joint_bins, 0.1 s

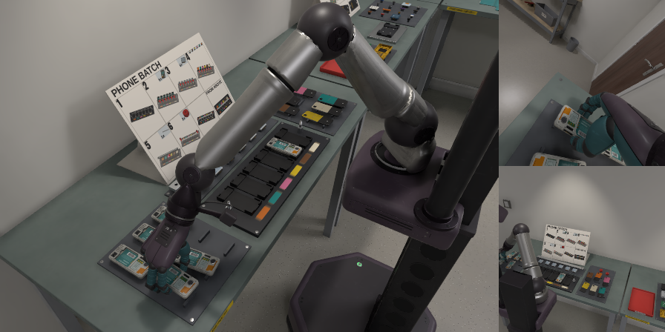R joints -47 46 10 84 37 22 -66, 363 533 38, 0 0 -100, 6 100 0, 40, tips 15 18 124, 24 73 126, 6 73 125, -10 43 56, -22 42 51. Torso joints 680. Camera 5 819 737, 39 -64 -67, -85 -52 0

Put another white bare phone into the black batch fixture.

130 123 128 131 127 131 128 67 128 128 128 128 128 128 128 128 128 128 128 128 128 128 128 128
